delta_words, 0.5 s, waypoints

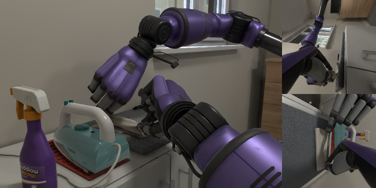R -137 240 861, -57 70 43, -23 36 -90, 0, tips 26 71 218, 30 92 221, 11 78 110, -18 75 98, -39 73 89. L 9 242 734, -58 48 65, -42 51 -75, 0, tips 26 -70 216, 30 -92 217, 11 -79 110, -18 -75 98, -39 -73 89. Camera 1112, 0 20 98, 100 1 0

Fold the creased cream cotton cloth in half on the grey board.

R left 4 down 11 near 4 tipaway 6 ccw 4 tipright 1 open 1t503529489i504468487m500500500r499500500l501499501 L left 5 down 12 near 5 tipaway 4 tipright 3t503478492i503519492m500501501r500500499l501500500
